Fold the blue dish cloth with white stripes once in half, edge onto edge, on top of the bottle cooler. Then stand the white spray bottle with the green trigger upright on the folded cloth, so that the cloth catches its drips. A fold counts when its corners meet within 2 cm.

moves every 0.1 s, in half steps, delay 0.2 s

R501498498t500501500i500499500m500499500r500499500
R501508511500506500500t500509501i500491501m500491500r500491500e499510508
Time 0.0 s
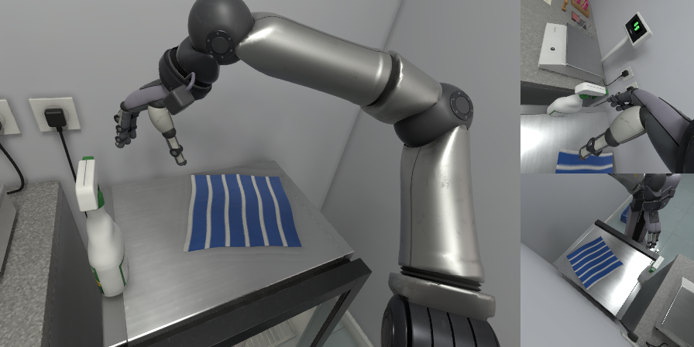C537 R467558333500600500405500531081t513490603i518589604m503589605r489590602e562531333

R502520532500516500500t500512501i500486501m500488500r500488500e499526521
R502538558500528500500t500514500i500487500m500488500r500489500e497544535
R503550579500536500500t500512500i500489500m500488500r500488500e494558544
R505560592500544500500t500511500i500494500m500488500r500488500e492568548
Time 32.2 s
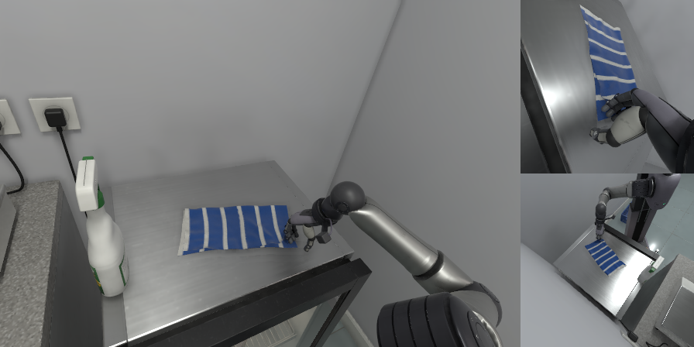C537 R545634360515598487426520565033t513517604i517562605m503562605r490562603e616609313

R441452489501470504500
R415474489501458504500
R402488490500454506500
R398496489502452507500
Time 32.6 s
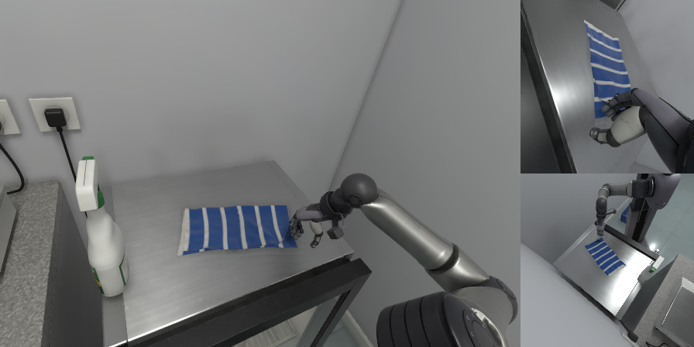C537 R544625357515598489422519560033t513517604i517562605m503562605r490562603e617603315

R398500491502452507500e450480568
R398500489502452507500e444480566
R398500489502452507500
R398500489502452507500
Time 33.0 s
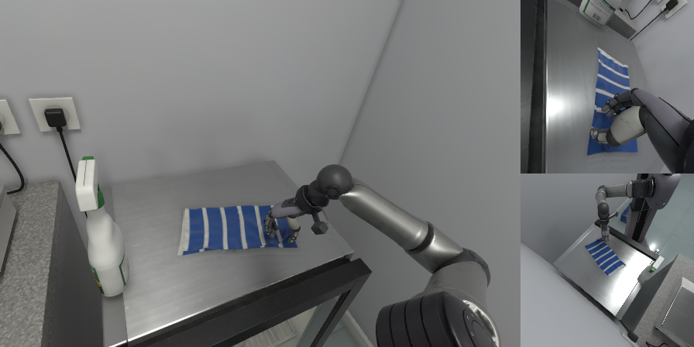C537 R529624356514599493408516537033t513517604i517562605m503562605r490562603e610600326

R398500491502452507500
R399500492501452509500
R398502491501454509500
R387508490501456509500
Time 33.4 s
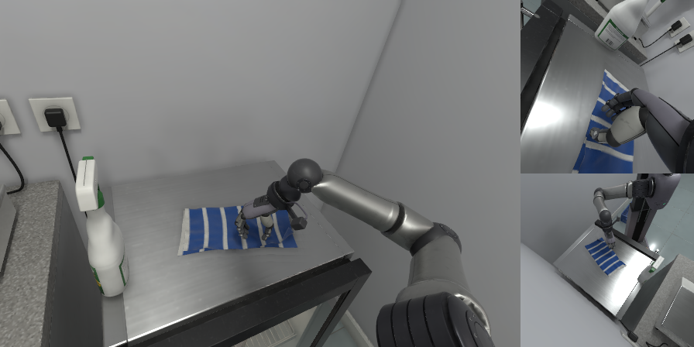C537 R512624355512599497401512511033t513517604i517562605m503562605r490562603e600595337

R377516488502462507500
R371526488503468505500
R377532490503474505500
R403540493501480504500
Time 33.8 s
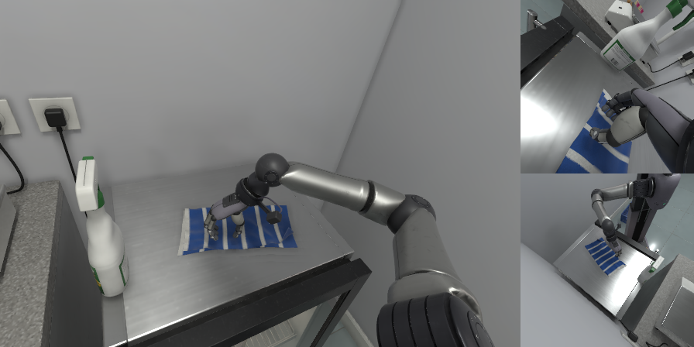C537 R495625354508600500401508486033t513517604i517562605m503562605r490562603e586585346

R435542493
R466534495501494503500
hold
hold
